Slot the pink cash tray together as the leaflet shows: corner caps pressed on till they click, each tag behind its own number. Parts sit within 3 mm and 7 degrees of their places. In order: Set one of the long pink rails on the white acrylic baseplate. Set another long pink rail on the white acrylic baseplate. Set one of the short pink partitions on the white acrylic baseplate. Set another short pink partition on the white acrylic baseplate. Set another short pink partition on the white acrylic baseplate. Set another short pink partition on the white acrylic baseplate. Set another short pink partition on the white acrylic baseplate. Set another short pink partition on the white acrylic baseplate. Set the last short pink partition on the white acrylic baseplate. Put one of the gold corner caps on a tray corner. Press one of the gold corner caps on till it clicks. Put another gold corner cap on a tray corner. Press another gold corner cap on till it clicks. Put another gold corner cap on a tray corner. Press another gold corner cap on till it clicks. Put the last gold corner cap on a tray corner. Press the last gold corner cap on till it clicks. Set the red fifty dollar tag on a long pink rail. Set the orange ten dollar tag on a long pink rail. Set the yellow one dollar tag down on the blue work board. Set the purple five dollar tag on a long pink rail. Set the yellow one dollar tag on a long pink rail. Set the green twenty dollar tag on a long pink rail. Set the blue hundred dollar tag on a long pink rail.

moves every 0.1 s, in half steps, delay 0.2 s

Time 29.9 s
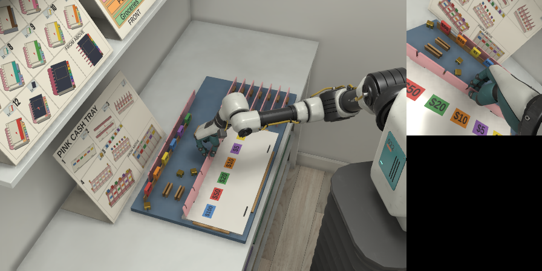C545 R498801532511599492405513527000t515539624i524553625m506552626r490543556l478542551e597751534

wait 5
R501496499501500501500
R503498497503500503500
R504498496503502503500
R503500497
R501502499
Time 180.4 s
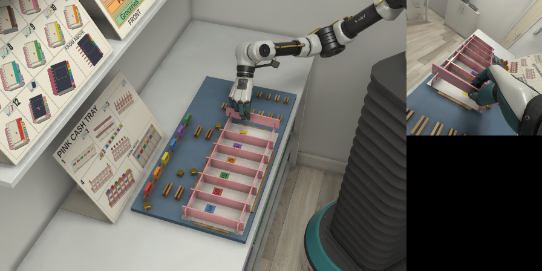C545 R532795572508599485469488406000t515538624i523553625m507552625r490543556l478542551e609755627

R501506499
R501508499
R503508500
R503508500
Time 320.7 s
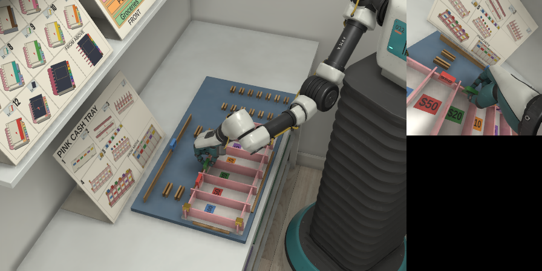C545 R496798520501600500408501538007t515531624i516560625m506545563r490543556l478542551e587754552

R503486500t501500500i500501500m500501504l500500502
R504466502m500501504r500501503l500500502
R500450517t500499500r500500502
R493450548500502500500m500500502r500500502
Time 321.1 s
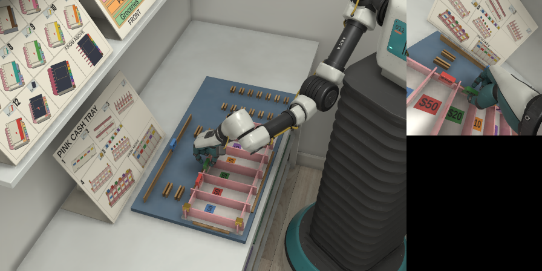C545 R496798519501600500408501538009t515529624i515565625m507543570r490540563l478540556e587754552

R490466565500504500500m500500502l500500501
R491488558
R496500537
R500500517l501499501
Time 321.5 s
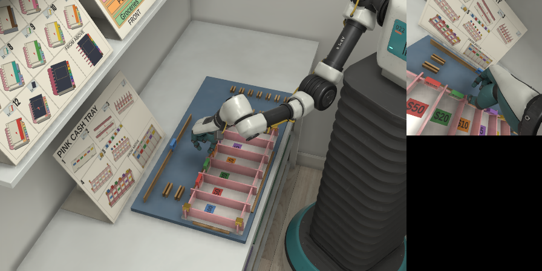C545 R494789526501600500408500539010t515529624i515565625m507543573r490541565l478540558e586756556

R503498503r500499500
hold
hold
B502502501
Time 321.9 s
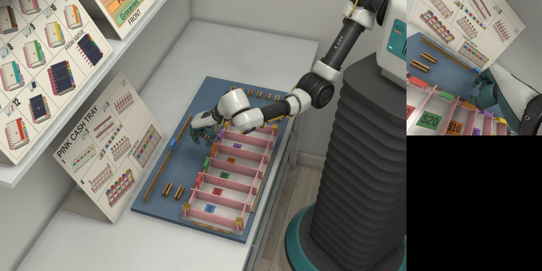C545 R493789533501600500408501540010t515529624i515565625m507543574r490541566l479539560e586757560

B509508506
B519516514
B528524520
B534530524
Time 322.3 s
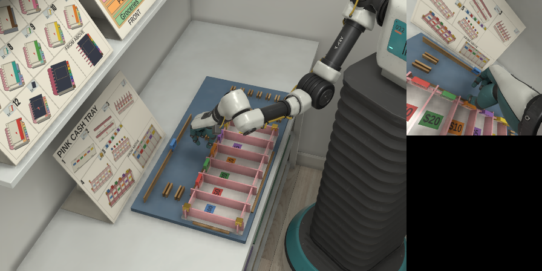C545 R493789532501600500408501539010t515529624i515565625m507543574r490540566l479539560e585757557

B537533527
B537533527
B533529524
B526523518
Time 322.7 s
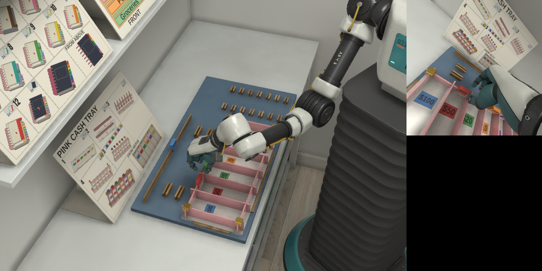C545 R491789499501600500405501532010t515529624i515565625m507543574r490540566l479539560e582757533

B516514512
B506506505
hold
hold
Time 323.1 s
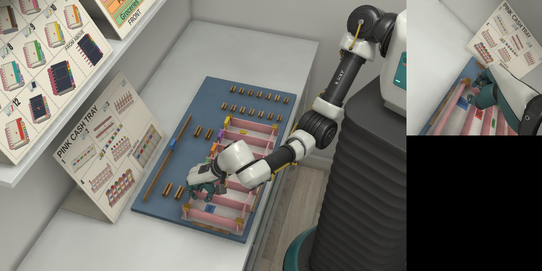C545 R492790475501600501404500527010t515529624i515565625m507543574r490540566l479539560e580758515

hold
hold
hold
hold
